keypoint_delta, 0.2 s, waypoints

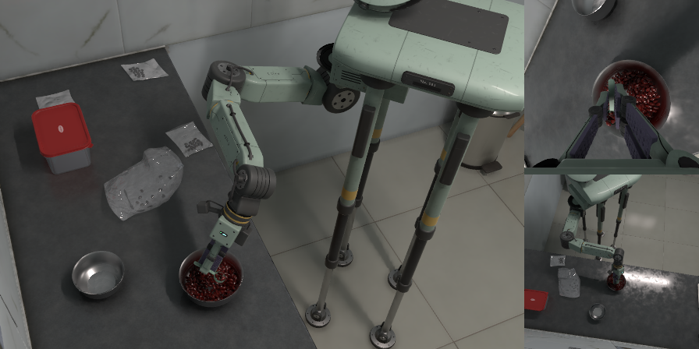R -69 1222 790, -41 87 -29, 30 43 85, 8. Camera 1325, 3 75 66, 100 -4 0

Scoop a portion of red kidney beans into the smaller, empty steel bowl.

R500500500502502504499498496
